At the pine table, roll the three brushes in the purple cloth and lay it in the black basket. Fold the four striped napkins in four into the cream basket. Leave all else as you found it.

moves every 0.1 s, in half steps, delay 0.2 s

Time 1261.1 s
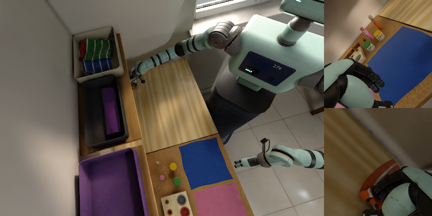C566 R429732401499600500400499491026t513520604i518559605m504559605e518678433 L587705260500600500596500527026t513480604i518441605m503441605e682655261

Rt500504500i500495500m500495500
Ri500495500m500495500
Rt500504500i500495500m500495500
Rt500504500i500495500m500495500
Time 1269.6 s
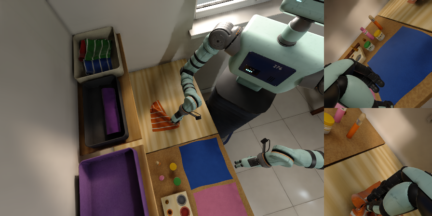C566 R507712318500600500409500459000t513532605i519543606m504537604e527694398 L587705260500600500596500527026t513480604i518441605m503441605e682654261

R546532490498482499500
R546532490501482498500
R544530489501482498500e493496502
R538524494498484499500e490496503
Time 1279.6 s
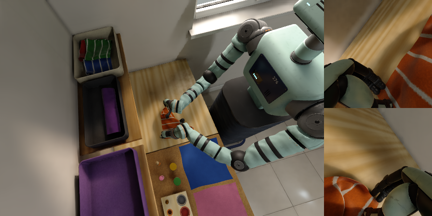C566 R493734353499600500447499585019t513523604i518555605m503554605e561690384 L490732303499600500600501500017t513477605i518447606m503446605e573675260

Ri500496500m500496500 Lt500495500i500507500m500505500
Rt500503500i500495500m500496500 Lt500494500i500508500m500505500
Rt500503500i500495500m500496500 Lt500493500i500509499m500505500
Rt500504500i500495500m500496500 Lt500493499i500510497m500506499
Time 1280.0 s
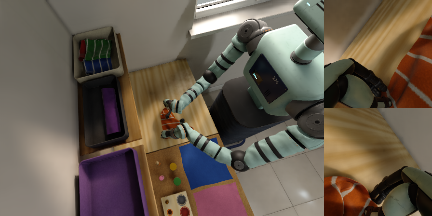C566 R493733353499600500447499585012t512525604i518551605m503550605e561690384 L490732302499600500600501500009t512473605i518452607m503452605e573675260

Ri500495500m500496500 Lt500496500m500506500
Rt500504500i500495500m500495500 Lt501499499m500506500
Rt500504500i500495499m500495500 Lt501497499i500499500m500501500
R499500502t500504500i500494499m500495500 L500500500t501492498i499502500m501501499
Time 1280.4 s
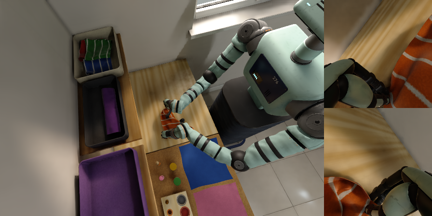C566 R493733353499600500447499585004t513528604i518545606m503545605e561690384 L490732303499600500600501500000t512469605i518461604m503458605e573675260

Rt500505500m500495500 Lt501488497i499504499m501501499
R502498501t501506500i500496499 L502498501
Rt501506499i499498500m500498499 L502496501m500502499
Rt501511497i499494498m500496498 Li499505498
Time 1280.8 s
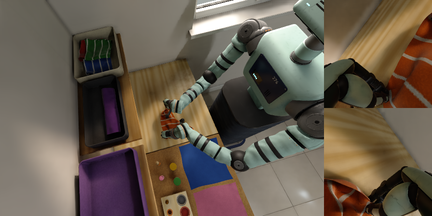C566 R492733353499600501447499585000t512529605i518541605m503541606e561690384 L490733302500600500600500500000t512465604i518460605m504460605e573675260

Rt501513496i498492497m501494497 Lm500502499
Lt503492497
R503500503
hold
hold
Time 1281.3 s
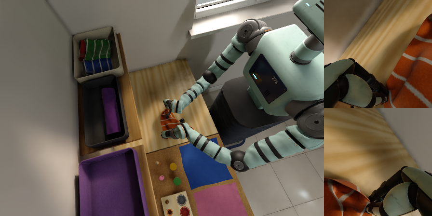C566 R492733353499600501447499585000t512530605i517541605m504541606e561690384 L490732302499600500600501500000t511465604i517460605m504460605e573675260

R499490502500494500500 L502488501500498500500
R495478503500488500500 L501478498
R495472503500486500500 L501472498500498500500
R495470503500484500500 L503470499500498500500
R489468502500478500500 L501470496500498500500i500505498
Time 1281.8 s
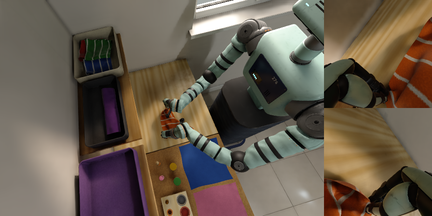C566 R492731353499600501443499582000t512530605i517541605m504541606e561691385 L490730302499600500600501501000t510465604i517460605m504460605e573674259

R485464501502472501500 L499466497499496502500
R482464502502470501500e476490534 L499464497499496502500
R480466502501468503500e473488537 L499464497499496502500t503494498i500502499m500501499
R480466502501468503500e475488536 L499464497
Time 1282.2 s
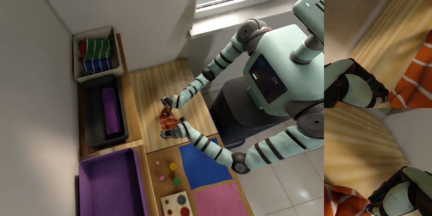C566 R489725353499600501430498572000t512530605i517541605m504541606e559690389 L490724301499600500600501503000t511465604i518461605m504459605e573673257

R483464501499470502500e476486534 L499466496499498502500t502495499i499501500
R483464501499470502500 L499466497501496503500
R482464502501468503500 L499464497501496503500t502494498i499501499
R480462502501468503500 L499462496499496504500i500502499e492486491
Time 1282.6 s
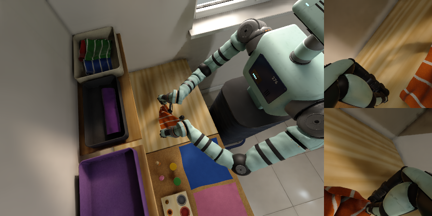C566 R485717354497600501415497553000t512530605i517541605m504541606e554688397 L489717301498600500600502505000t511465604i518461604m503459605e572672256

R481460500501470503500 L497460495
R484458499499472502500 L497458497499498504500t503493498i500503499
R484456499499472504500 L496456499499496504500t503492498
R484458499501470504500 L497458497499496502500t503493498
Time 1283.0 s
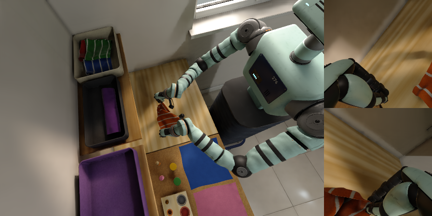C566 R480710354495600502405494531000t512530605i517541605m504541606e549684404 L488709300495600500600505508000t510465604i517461604m503459605e571669254

R484458499501470503500e473470529 L497458497501496503500
R482458498499472502500e473468529 L495458496501496504500t502495498i500502499
R481456500499472504500 L495456496499498504500
R483448501500474506500 L493448496498498506500i499503499
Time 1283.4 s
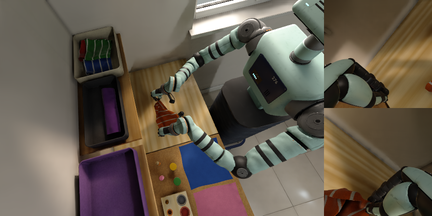C566 R476701354492600501401492509000t511530605i517541605m504541606e544679411 L487700299493600500599507511000t511464604i518460605m503459605e570667253

R485440499498476506500 L491442495499496508500
R484438499497478508500 L489438494499496508500t503493498
R484438499499478508500 L487438494498498506500t503492498i500504499m500502499
R484438499497478508500 L487438494498498506500
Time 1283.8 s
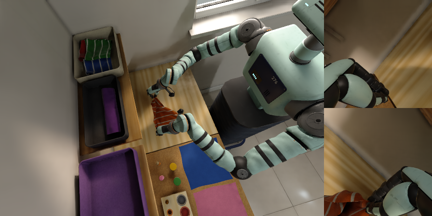C566 R472690353489599498401489489000t511530605i517541605m504541606e539672416 L485689298488599499598512513000t511465604i517460605m503459605e568663253

R484440497497478508500 L489440494499496508500t503493498
R488448498498486506500 L493448496499498508500t502495498i499503499e489476496
R492458499498494506500 L493458496500500506500e491478497
R494462498498496506500 L493462496498500506500e492482499
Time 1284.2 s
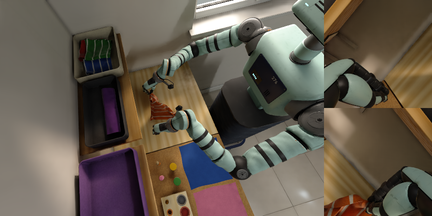C566 R467677353483598495405482473000t511529605i517541605m504540606e535666418 L481676297483599498597517515000t511463604i518459605m503458605e565658253

R495462496498496506500 L495462496497500508500t502494498i500505498
R492464497498498506500 L494464498499500508500i500505498
R492466497498498506500 L494466498t503493498
R496478499 L497478497499500502500
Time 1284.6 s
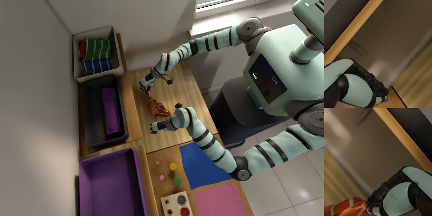C566 R465669353480598493407478469000t511529605i517541605m504540606e533662418 L479668296478598497596522515000t511464604i517459605m503459605e563654252

R502490501499500502500 L501490498499500502500
hold
hold
hold
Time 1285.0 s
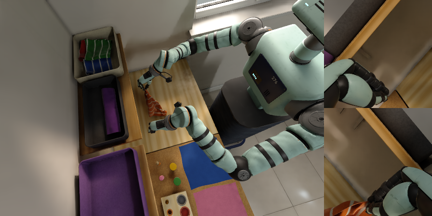C566 R464665352477597492408476468000t511529605i517541605m504540606e532660418 L478664295476597496596524515000t511463604i518459605m503459605e562652252

hold
hold
L504498499
hold
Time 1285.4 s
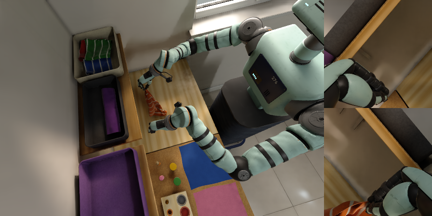C566 R464665352477597492408475468000t511529605i517541605m504540606e532660418 L478664295476597496596524515000t511463604i518459605m503458605e562652252

L504496499
hold
hold
hold
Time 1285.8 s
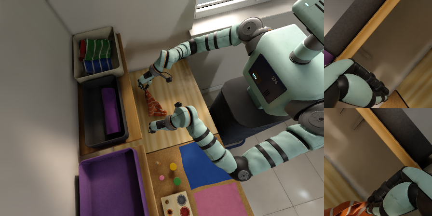C566 R464665352477597492408476469000t511529605i517541605m504540606e532660418 L478664295476597496596524515000t511463604i518459605m503458605e562653252

hold
hold
hold
hold
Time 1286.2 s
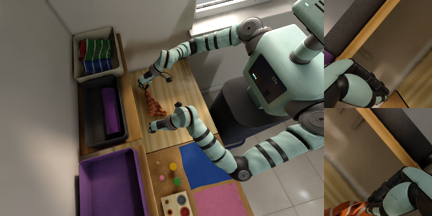C566 R464665352477597492408476469000t511529605i517541605m504540606e532660418 L478664295476597496596524515000t511463604i518459605m503458605e562653252

hold
hold
hold
hold
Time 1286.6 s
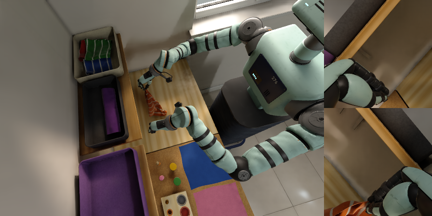C566 R464665352477597492408475468000t511529605i517541605m504540606e532660418 L478664295476597496596524515000t511463604i518459605m503458605e562653252

hold
hold
hold
hold
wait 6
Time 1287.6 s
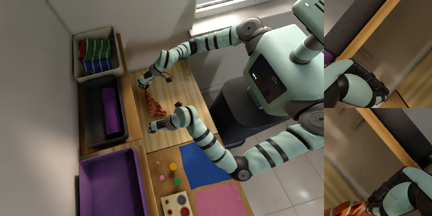C566 R464665352477597492408476469000t511529605i517541605m504540606e532660418 L478664295476597496596524515000t511463604i518459605m503458605e562653252

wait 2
L511504493501504498500t502495498i499503499m500501499
L519510487501506496500t502504500i500494501m500493501
L516506491501504498500t502514501i500486501m500488501
Lt501518501i501483500m500486500
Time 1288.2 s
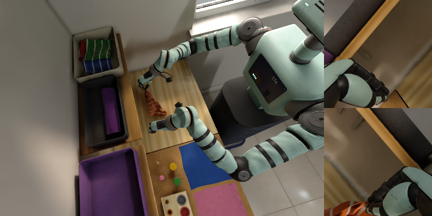C566 R464665352477597492408476469000t511529605i517541605m504540606e532660418 L479664295477597497596524514000t511463604i518459605m503458605e563653251

Lt501514500i500486499m500489499
L502498501t500508500m500492499
hold
hold
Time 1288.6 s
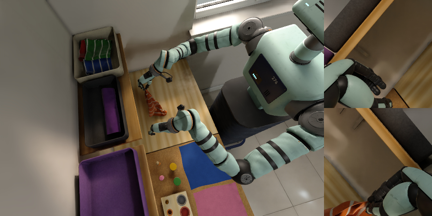C566 R464665352477597492408475468000t511529605i517541605m504540606e532660418 L481665294477597497597523512021t513478605i518444606m503445605e564654249

R517492482 L524514485499510496500
R531488466501500498500 L544534471500520494500
R537486460 L550542464500524494500
R535486459503500497500 L550542464501522492500
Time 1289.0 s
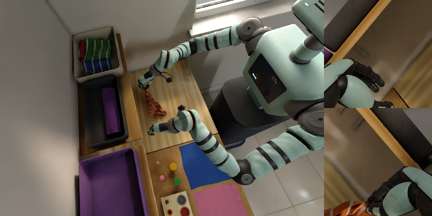C566 R465665351477597492408476469000t511529605i517541605m504540606e532661417 L482667293479598498597521509028t513481605i518441605m503441605e566655247

R534486461 L550540466501522492500
R534488463501500496500 L550538471501522492500
R532494462 L553540480499520491500
R530496462501498498500 L557544488499518489500
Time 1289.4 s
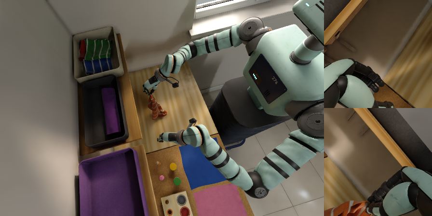C566 R472662342479597493408478468000t511529605i517541605m504540606e530661411 L493677285483599501598517492028t513481605i518441605m503441605e578659236

R530496462501498498500 L562546491499516489500
R531496460501500498500e496494469 L561546493497516490500
R531496458501500498500 L559544493497516490500
R529496459499500497500 L559544493497516490500
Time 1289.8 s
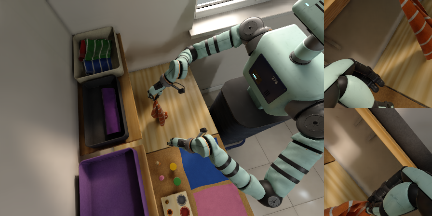C566 R479662334481598493408480468000t511529605i517541605m504540606e530661404 L506687281490600502597510478028t513481605i518441605m503441605e589662229

R529496459499500497500 L559544493499516491500
R527496465501500498500 L556540496499514491500
R518498479501500498500 L535524497498508493500
L513506500
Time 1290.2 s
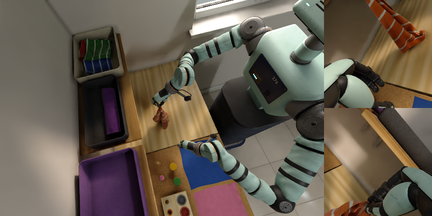C566 R485661324482598493407481468000t511529605i517541605m504540606e530660396 L519698279497600501594503466028t513481605i518441605m503441605e599664225

hold
hold
hold
hold
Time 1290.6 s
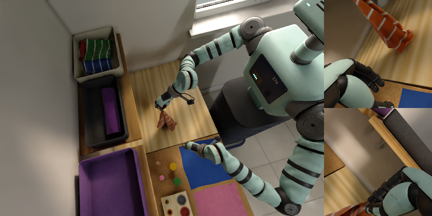C566 R487662321483598494407482468000t511529605i517541605m504540606e530660394 L524701279500600500593500463028t513481605i518441605m503441605e602664224

L501496503
R503496503
hold
hold
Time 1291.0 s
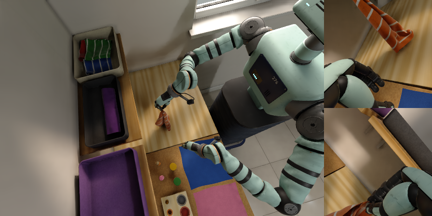C566 R487662321483598494407482468000t511529605i517541605m504540606e530660394 L523701279500600500593500463028t513481605i518441605m503441605e602664224

hold
hold
hold
hold
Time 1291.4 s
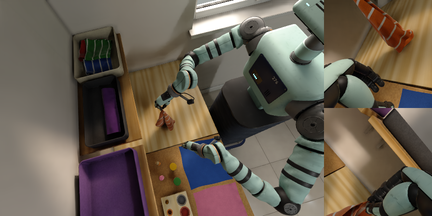C566 R487662321483598494407482468000t511529605i517541605m504540606e530660394 L523701279500600500593500463028t513481605i518441605m503441605e602664224

hold
hold
hold
hold
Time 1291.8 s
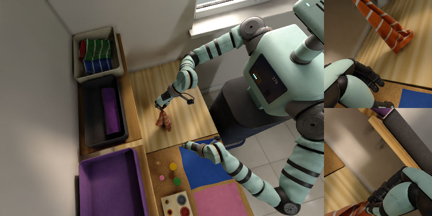C566 R487662321483598494407482468000t511529605i517541605m504540606e530660394 L523701279500600500593500463028t513481605i518441605m503441605e602664224

hold
hold
hold
hold
